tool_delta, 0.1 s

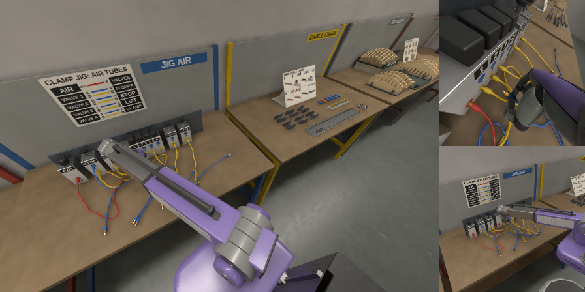R -480 751 578, -28 96 8, 85 20 49, 0, tips 19 37 103, 19 59 103, 7 32 70, -8 28 64, -17 31 57. Base. Camera 838, 0 73 68, 100 0 0

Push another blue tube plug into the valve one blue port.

R500500500t502513492i503487492m500500500r500500498l501500501 B500500500
